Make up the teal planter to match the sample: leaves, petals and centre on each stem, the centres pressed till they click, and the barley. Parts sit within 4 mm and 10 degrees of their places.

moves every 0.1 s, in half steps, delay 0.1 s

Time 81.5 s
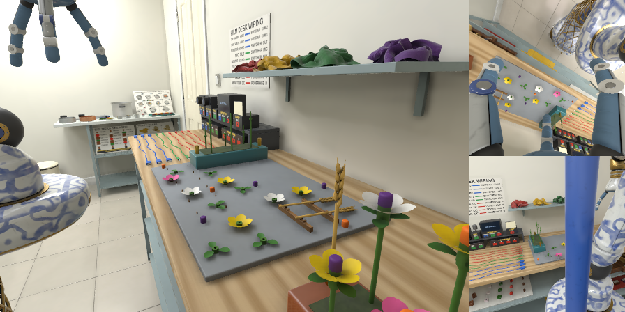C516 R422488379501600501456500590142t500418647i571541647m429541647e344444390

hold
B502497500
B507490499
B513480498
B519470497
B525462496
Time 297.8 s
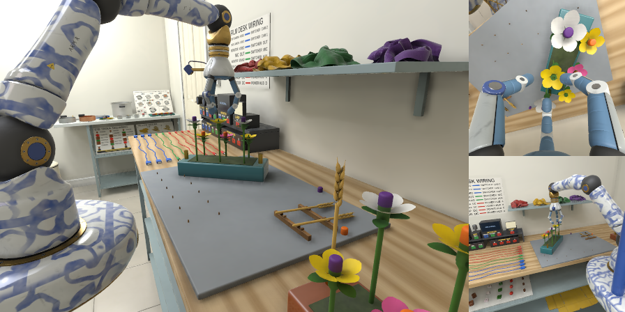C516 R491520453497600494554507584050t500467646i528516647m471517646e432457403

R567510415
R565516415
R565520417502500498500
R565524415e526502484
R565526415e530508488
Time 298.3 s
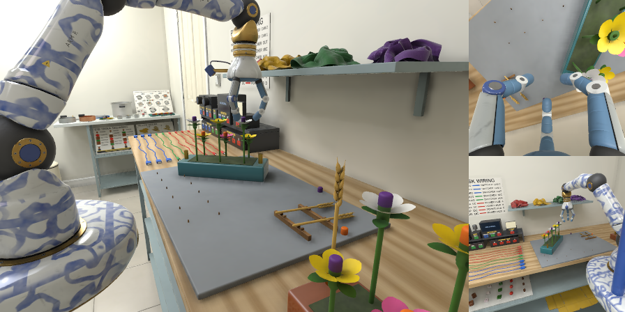C516 R509523430497600496554505584050t500467646i528516647m471517646e440456396

R565528417502502498500e536510486
R565530417
R565530415
R565534419502500498500
R563536419
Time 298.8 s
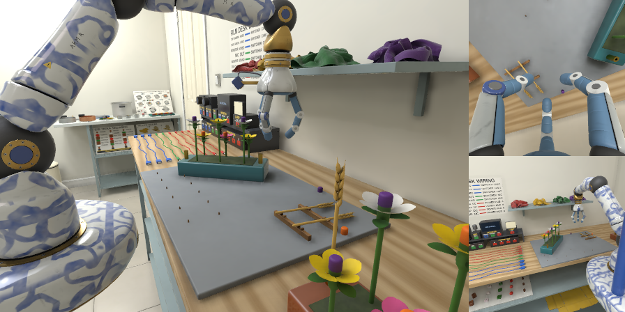C516 R527532407498600497554503584050t500467646i528516647m471517646e452460391

R563538419502502496500
R561542421
R559546423
R557554425502500498500
R553560429502500496500e550542477
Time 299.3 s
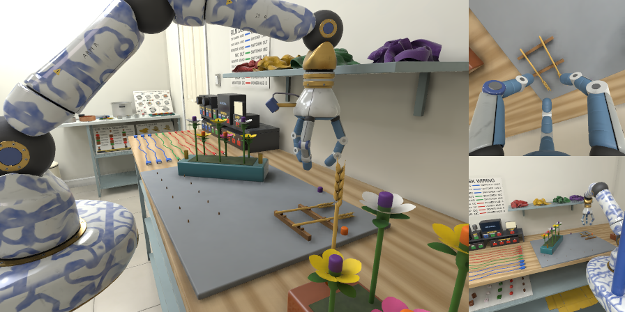C516 R545544385499600499555502583050t500467646i528516647m471517646e467470384

R543564443502500496500
R532564462
R518556478
R508546490
R502530498
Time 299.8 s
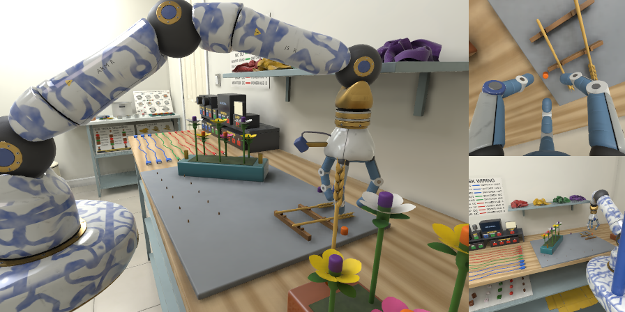C516 R554560373500600500555500584050t500467646i528516647m471517646e476479380

R500518500500502500500
R500510502
R500504502
hold
hold
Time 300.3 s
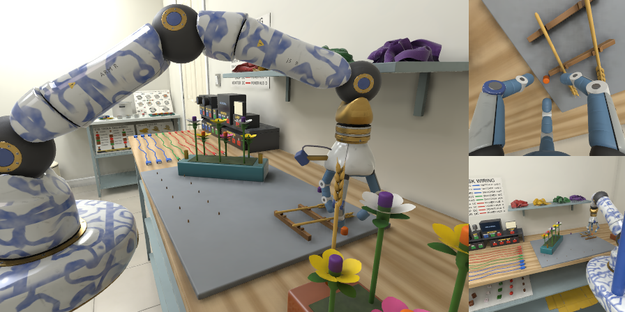C516 R554564373500600500556500583050t500467646i528516647m471517646e476480380

hold
R500504500500510500500t500505500i495497500m504498500
R502510498500522500500t500511500i490495500m509495500
R502514498500530500500t500512500i490494500m510494500
R502514498498534500500t500502500i499499500m504497500
R502514500498536500500t500504499i495497498m505497498
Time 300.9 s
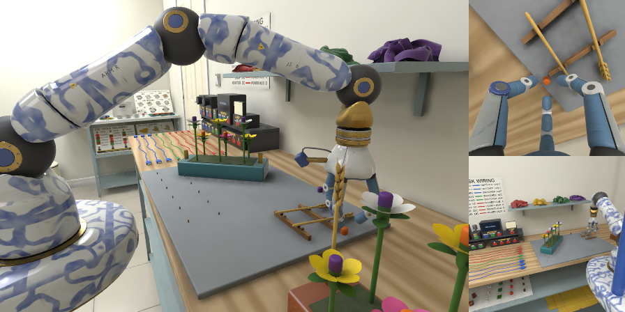C516 R555566373500600500569500572030t500478647i520512647m479512646e477482381

R502514500500536500500t500502500i498499500m501499500
R502512498500536500500t500501500i498499500
R500512498500532500500t500503499i496497499m504498499
R500514500500518500500t500501500i499499500m501500500
R500512500t500501500m501500500
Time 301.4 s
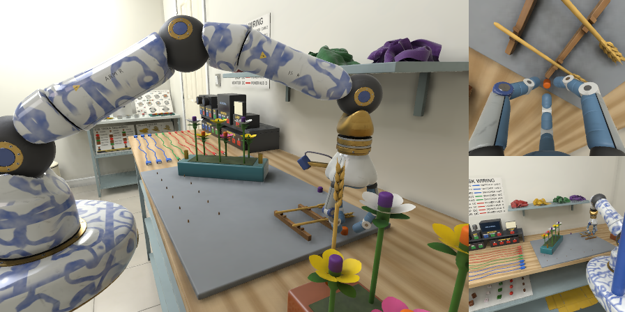C516 R555570373499600500588501547024t500480646i517510646m482510646e479484383

R500508500t500503499i496498499m503498499
Rt500499500i500501500m499500500
Rt500503499i496498498m504498499
Rt500499501i502501501m499501501
Rt500501500i498499500m501499500
Rt500502499i497498499m503498499
Rt500501501i500500501m500500501
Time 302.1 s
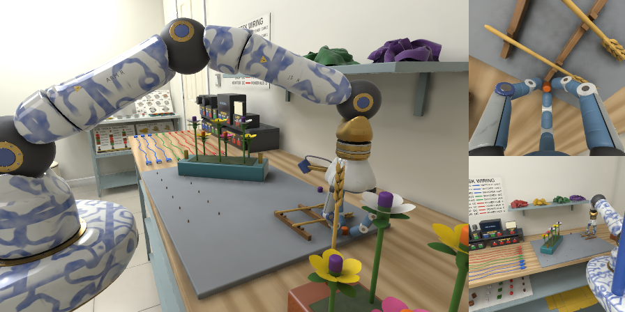C516 R555572373499600500589500546020t500482646i515509646m484509646e479485383

Rt500503501i498499501m502499501
Rm502499501
Rt500504500i497498500
Rt500505500i496498500m504498500
Rt500505500i496498500m504498500
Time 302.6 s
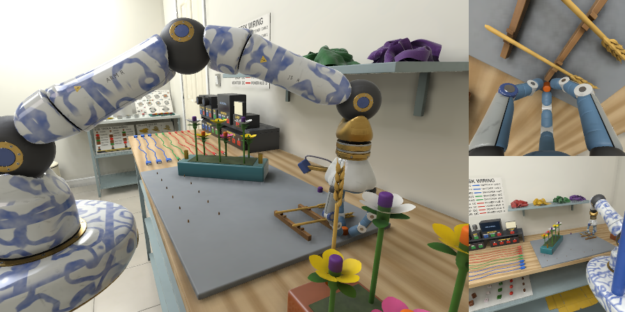C516 R555572373499600500589500546013t500486647i512507646m487507646e479485383

Rt500501500i499500500m501500500
Rt500503498i495497497m504497497
R500498500t500506496i491494494m509495494
R500482500500500498500t500507496m509494494e490490506
R496458504502500496500m509495495e484478508
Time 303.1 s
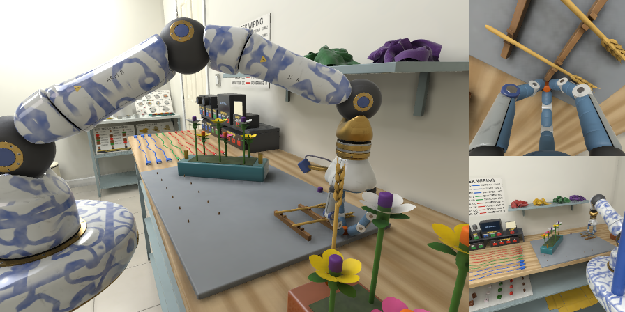C516 R555570373500600500589500546009t500488646i511506646m489507646e478484383

R484436520502496496500
R472424534500494498500m508496496
R461424551498492502500
R453430561498490506500
R449438569498488504500
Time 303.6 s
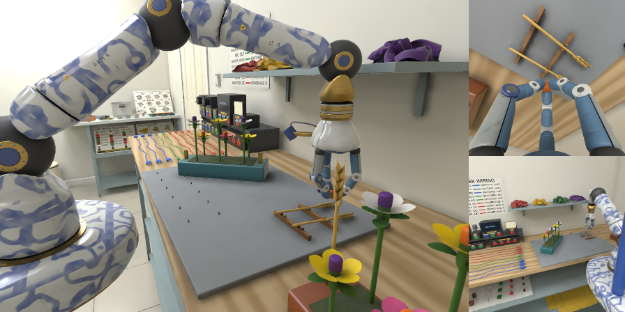C516 R547551384501600500586499551009t500488646i511506646m489507646e467471388

R445444571500486502500
R443446573500486502500
R443448573500486502500
R443452575500486502500
R441454575500484502500e450476519
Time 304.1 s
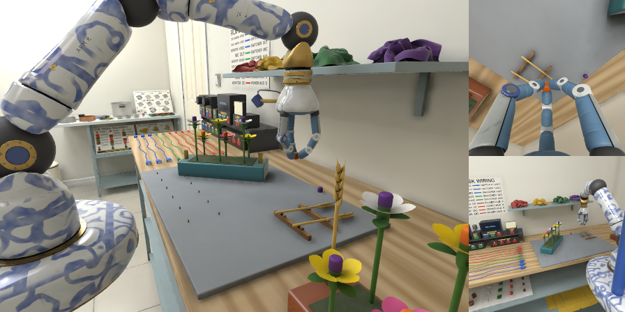C516 R531537404501600500578499562009t500488646i511506646m489507646e451460392

R441456575500484502500
R441458577500484502500
R441460577500484502500
R439462577500484502500i491497496m508495496
R439464577500486502500
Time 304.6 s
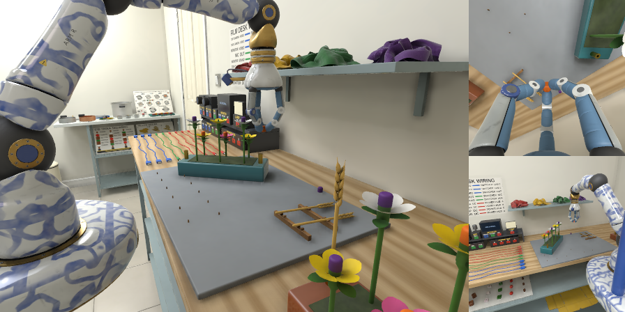C516 R514525425500600500568500574009t500488646i511506646m489507646e439455395

R441464579500486500500
R439466579500486500500
R437468579500488502500
R437472579500490502500
R441478577500490500500
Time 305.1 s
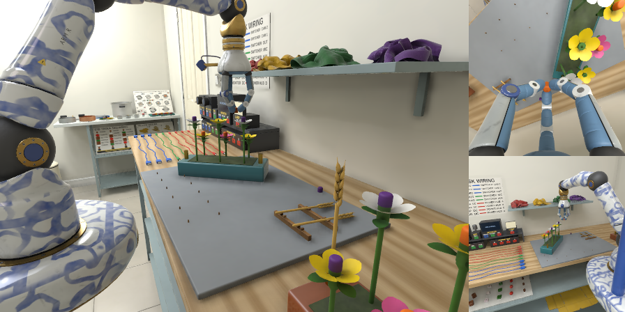C516 R497516446500600499558500581009t500488646i510506646m488507646e431454398

R445490571500492500500e480510526
R455502559500494502500e484510526
R472518536502496502500e490506516
R488528514
R496526502
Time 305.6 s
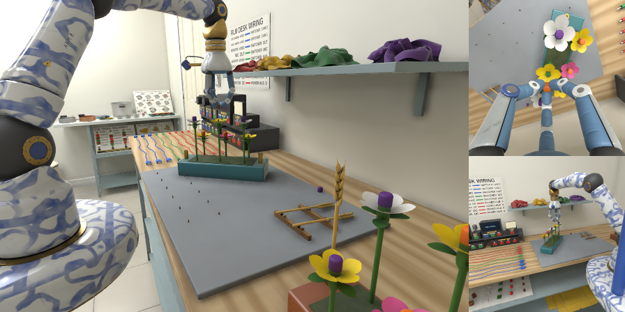C516 R486518459500600500554500584009t500488646i510506646m488507646e428456404

R500518500i492495495
R502510498
hold
R500500500
hold
hold
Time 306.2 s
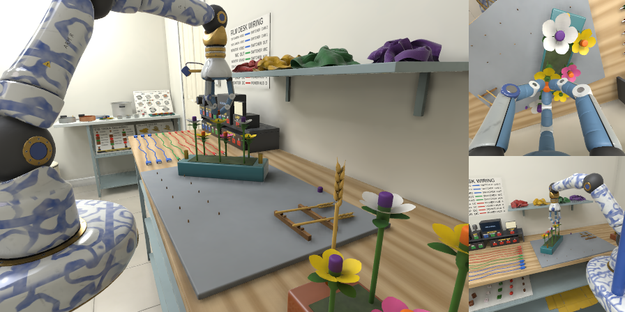C516 R486521459500600500554500584009t500488646i510506646m488507646e427456404

hold
R500502500
R500506500
R500510500
R500512500
R500512500
R500510500
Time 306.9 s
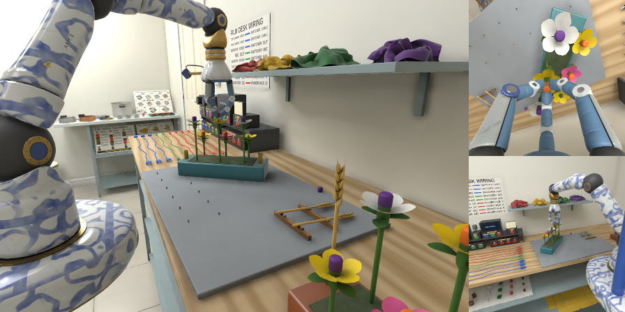C516 R486523459500600500554500584009t500488646i510506646m488507646e427456404

R500510500
R500508500
R500506500
R498506500
R498506500
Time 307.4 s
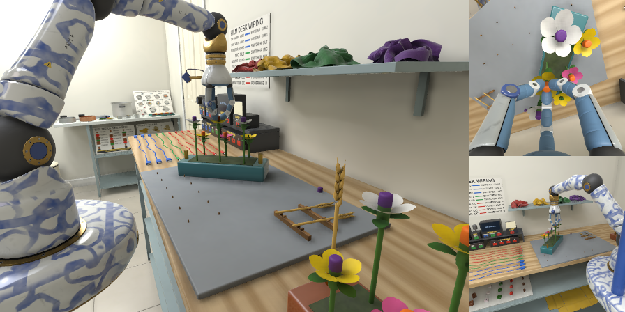C516 R486526459500600500554500584009t500488646i510506646m488506646e427456404

R500502500
R500500500
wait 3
R500498500t500506497i493497496
R500496500t500503499i497499499m504498498
R500494500t500499500i501500500m499500500
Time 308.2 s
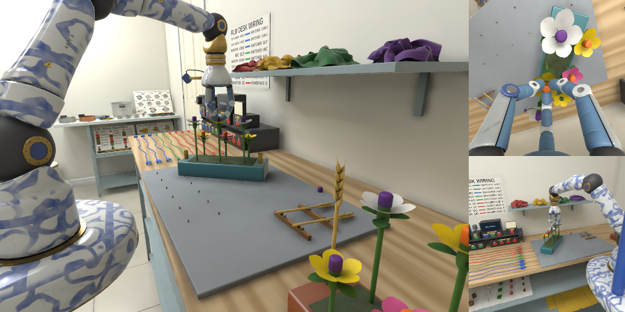C516 R486526459500600500554500584009t500488646i510506646m488506646e427456404

Ri501500500m499501500
R500494500t500498500i501501500m499501500
R500492498i502501500m498501500
R500484498t500496500i503502500m497502500
R500476490500498498500t500491500i508505500m493504500
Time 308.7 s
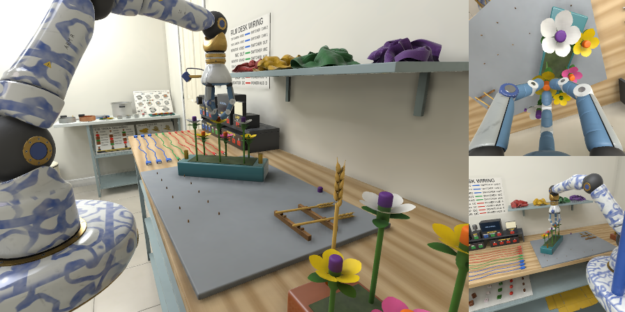C516 R486524459500600500554500584014t500485647i512507646m486508646e427456404

R506478462500496496500
R515488430502492494500
R533508420504490492500
R551526423504488492500i502501500
R565536433502486490500
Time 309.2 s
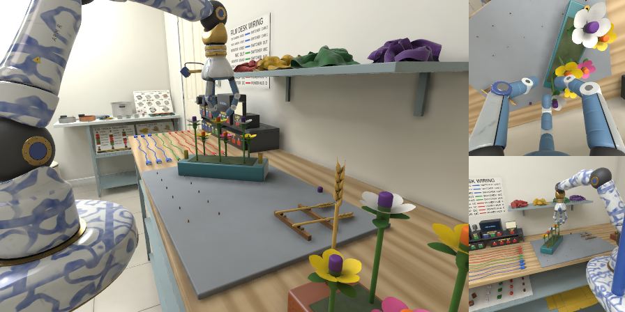C516 R492523445505600503549495587031t500476647i520512646m479511646e426450393

R571538443502486488500
R577540451504484486500
R581542459504482484500
R588542465504482484500e534516514
R588542473504484484500e540522515
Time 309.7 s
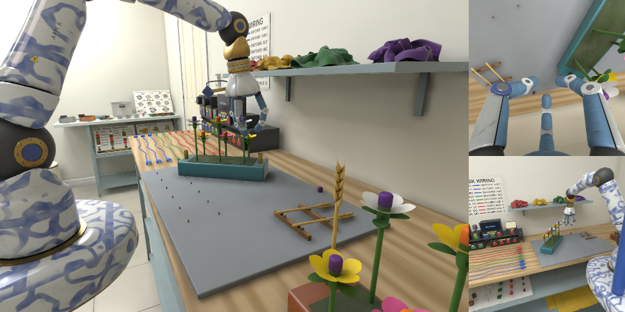C516 R513534431516598507533488593032t500476647i521512646m479512646e434452392

R588542479502484484500
R590544481502484484500
R590546485502484484500
R590548491502486484500
R588552495502488484500
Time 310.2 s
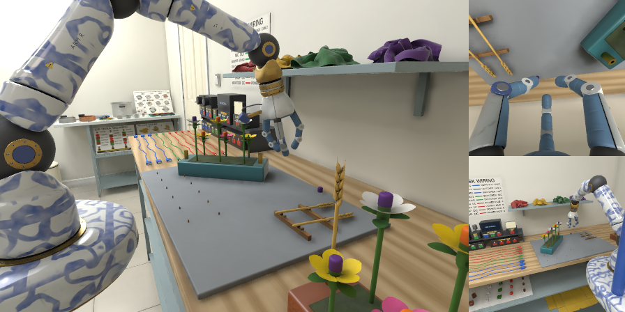C516 R538546426528595512517483597032t500476647i521512646m479512646e450461395

R580554499504488486500
R566552503502490488500
R550550505502494492500
R532544508502496494500
R518536506
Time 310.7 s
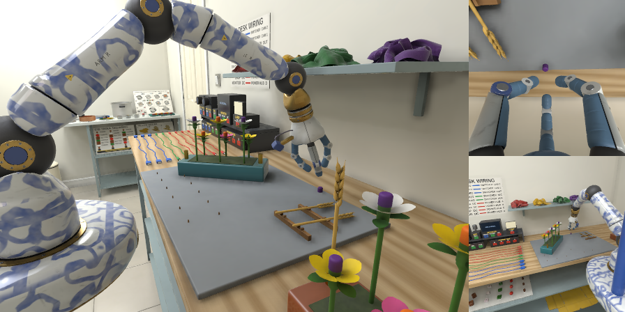C516 R557560426535592515507481598032t500476647i521512646m479512646e463472396

R508524506
R504516504
R502508502
hold
hold
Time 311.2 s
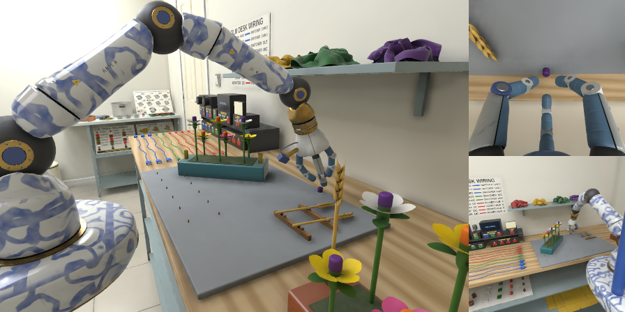C516 R559565427536592516506480598032t500476647i521512646m479512646e465475397

hold
hold
R502508500498500504500
R504518500496500510500
R506524500494500512500
R506524502496500510500
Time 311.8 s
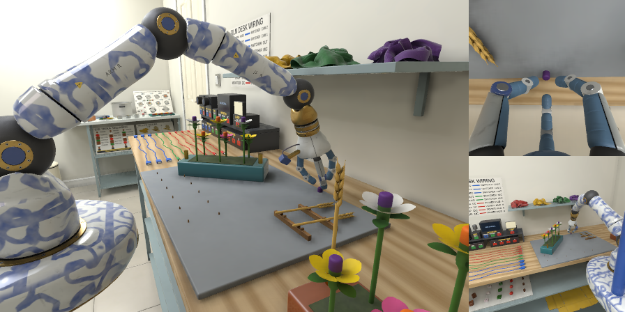C516 R559569427530595513508484598032t500476647i521512646m479512646e468479398

R504518502498500506500
R504510500e504514510
R502506500e500508508
hold
hold
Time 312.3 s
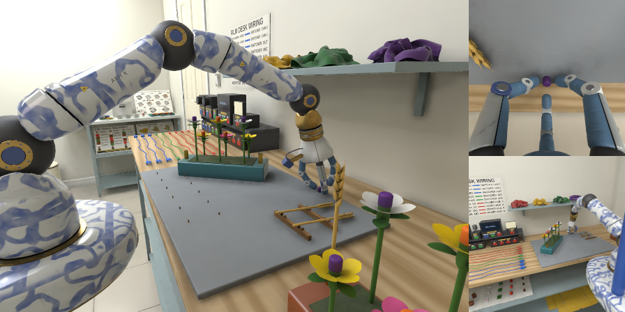C516 R560571427528595512508485599031t500477646i520512646m479512646e469483399

Rt500499501i500500501
Rt500498501
hold
Rt500502500i499499500m502499500
R500500500t500504500i496498500m504498500
Rt500505500
Rt500504500i496498500m504498500
R500498500t500504500i496497500m504498500
Rt500504500i496497500m504498500
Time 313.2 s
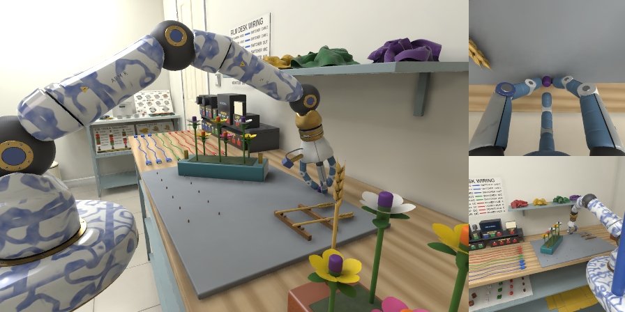C516 R560571427528595513508485599020t500483646i516509646m484509647e469483399

Rt500504500i496497500m504498500
Rt500505500i496497500m504498500
Rt500499500i500500499m504498500
Rm504498500
Ri501500499m504497500
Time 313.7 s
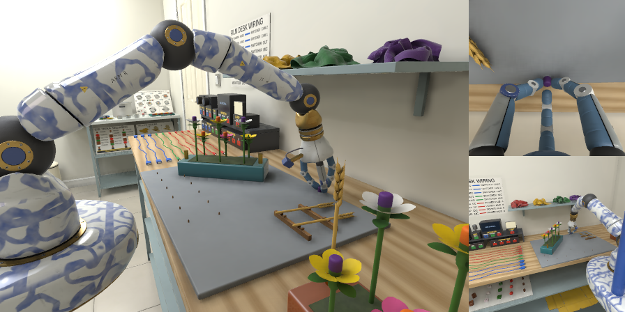C516 R560571427528595513508485599014t500484647i514509646m490506647e469482399

Rm505497500
Rm505497500
R494496498m505497500
R486494494t500504498i496497498m504498497
R476496490t500505498
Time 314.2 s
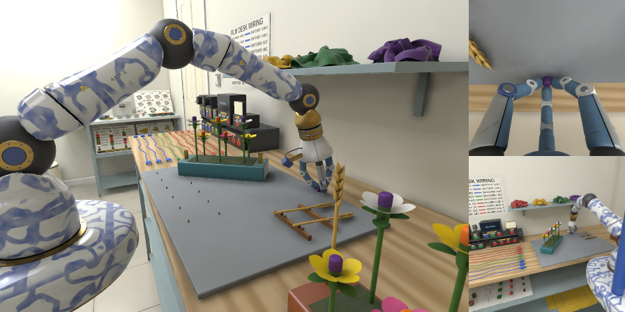C516 R559570426528595513508485599009t500484646i514508646m496502647e468481399

R468498486
R462498482i497498499
R460496481t500502500
R460498483
R460500483i498497499
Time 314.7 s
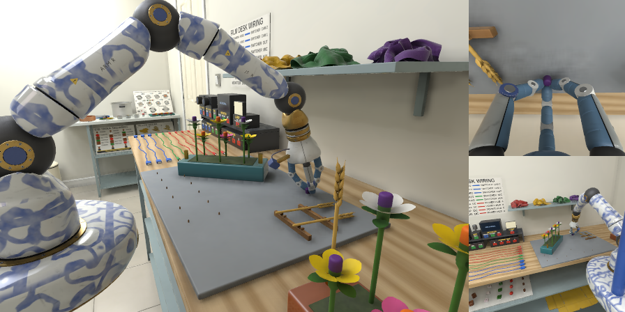C516 R547570421528595513508484598005t500486646i512508646m497502644e462472397

R460500483
R460500483
R464500482
R468502484
R478502490
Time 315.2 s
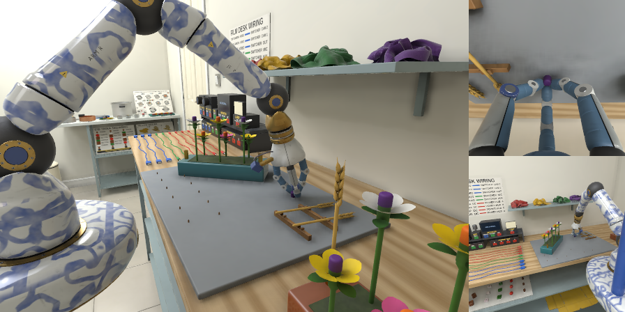C516 R538570417528595513508484598005t500486646i512508646m497502644e456464393

R486502494
hold
R498502500
hold
hold
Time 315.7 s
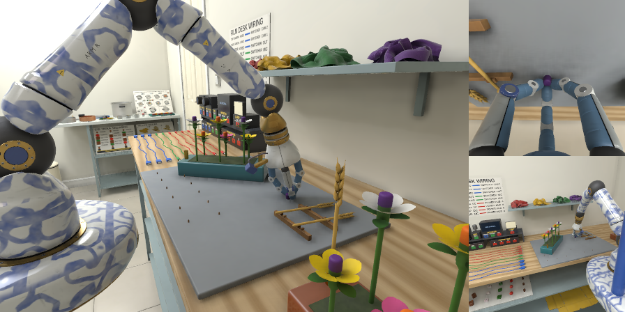C516 R536571416528595513508485599005t500486646i512508646m497502644e455464393

hold
Rt500501499i499498499
Rt500501500i499500500
Rt500499500i501501500m499501500
Rt500498500i502501500m498501500
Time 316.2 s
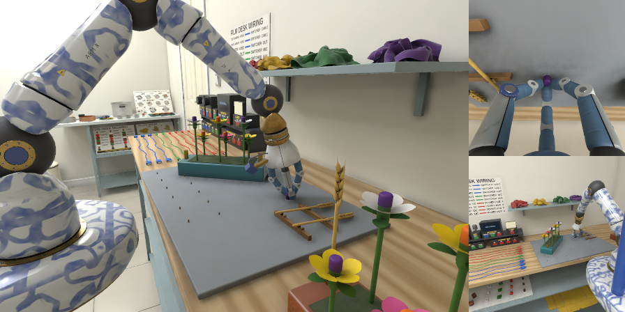C516 R536571416528595513508485599006t500486647i512509646m497502644e455464393

Rt500497500i503501500m497502500
Rt500497500i503501500m497502500
Rt500492500i507504500m487507501
Rt500494500i506503500m487507502
Ri504501500m488507502
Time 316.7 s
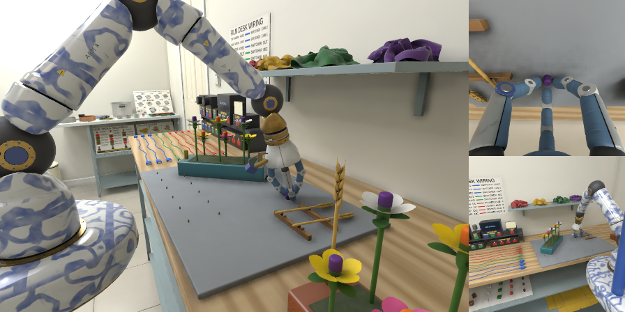C516 R536571416528595513508485599023t500478647i518512646m487507645e455464393

Ri501500501
R500492500m497502501
R500482500498500502500
R500478500494494508500
R500482500490488514500
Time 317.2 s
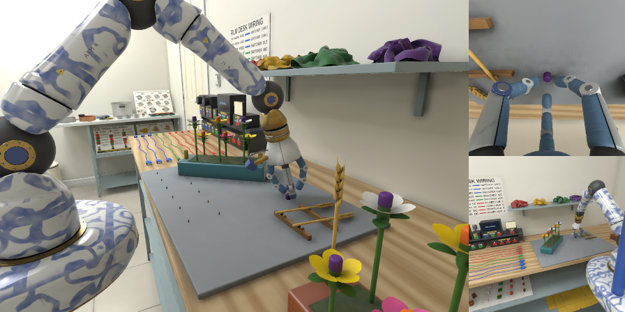C516 R536568417525596511506487599030t500477647i520512647m481511646e455463393

R500486498488486520500
R500488498488484522500
R500490498488484520500
R500490498490488518500
R498492500494492514500
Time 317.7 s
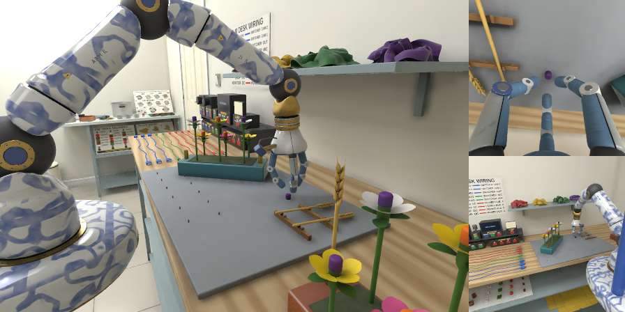C516 R536564416506600503494498600030t500477647i520512647m481511646e460469395

R498496500496494510500
R498498498496494506500e506512510
R500498498498496504500
R500500500
R500500500500500502500
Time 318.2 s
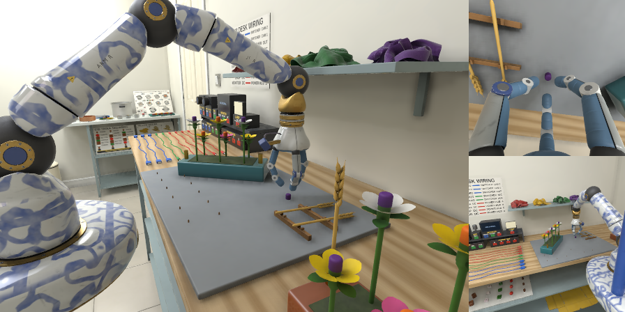C516 R535564415501600500490500599030t500477647i520512647m481511646e462471396

hold
hold
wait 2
R498510500t500501500i499499500
R496522500500498500500t500503499i495497498m504498499
R496528502t500502500i498498500m502499500
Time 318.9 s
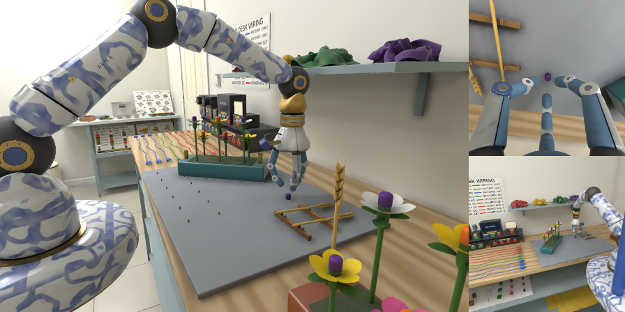C516 R535565416500600500490500599029t500478646i519511647m481511646e463472396

R496528500i498498499m502499499
R498522500t500503499i497498499m503498499
R500514500t500501500i499500500m500499500
R500508500t500502499i497498499m503498499
Rt500500501i502501501m499501501
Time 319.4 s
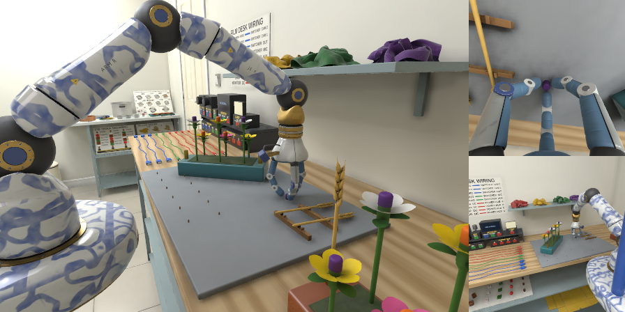C516 R534571416500600500489500599021t500481646i515509646m484509646e464474397

R500500498t500502499i498499499m502499499
Ri498499499m502499499
R500500500t500499501i501501501m499501501
hold
Rt500500501i500500501m499500501
Rt500505500i497498501m503498501
hold
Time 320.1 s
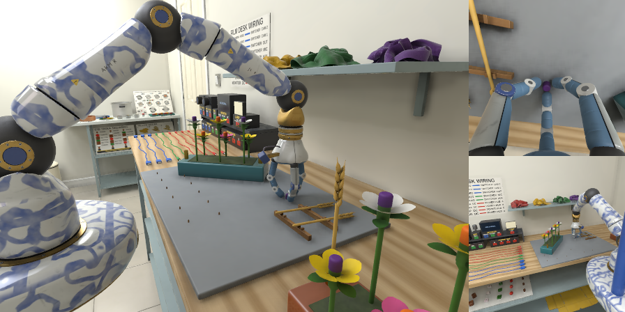C516 R534572416500600500489500599018t500483647i514508647m485508647e464474397

Rt500505500i496497500m504498500
Rt500505500i495497500m505497500
Rt500505500i495497500m505497500
Rt500501499i497499499m502499499
Rt500504497i493496495m506497495
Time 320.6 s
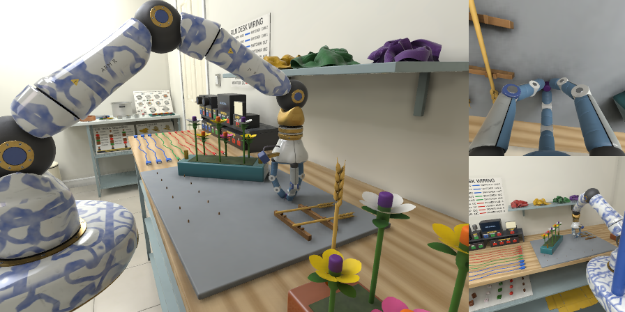C516 R534572416500600500489500599011t500487647i511507648m488507648e464474397

R500498500t500508496i489494493m510494493
R500482500t500508496i490494494
R498460504500498500500m509495495
R492436516500490498500
R488418530500484496500
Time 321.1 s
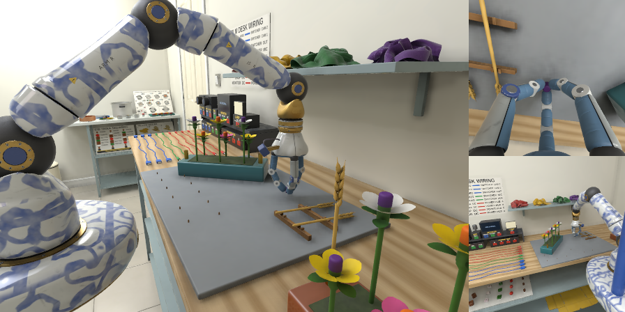C516 R534563417501600500486500599009t500488646i510506647m488506646e461470396

R483410540500480498500
R479412546500476500500
R477416554500474502500
R477418558500472500500
R475424562502468494500
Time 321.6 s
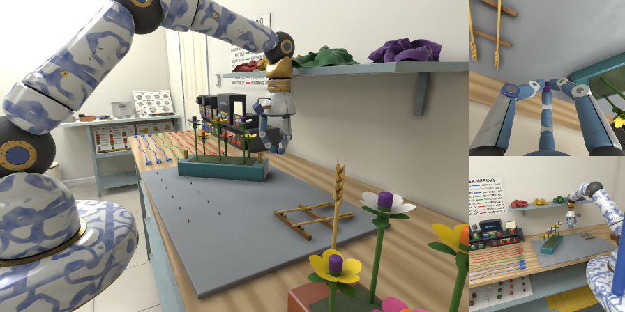C516 R528539431502600501464500593009t500488646i510506647m488506646e454464396

R471428566504466490500e468484512
R467434568502468492500
R467440576500470496500
R465452582498470500500
R463466586498470502500
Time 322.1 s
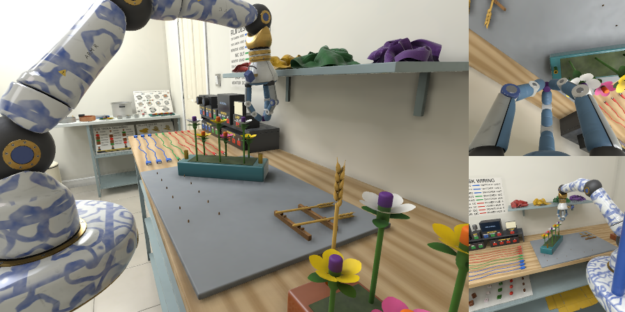C516 R519522450508600503437503578009t500488646i510506647m489506646e448464401

R463494590498472500500
R465524582498476498500
R475548558498482502500
R484558534498488508500
R494552516498494510500
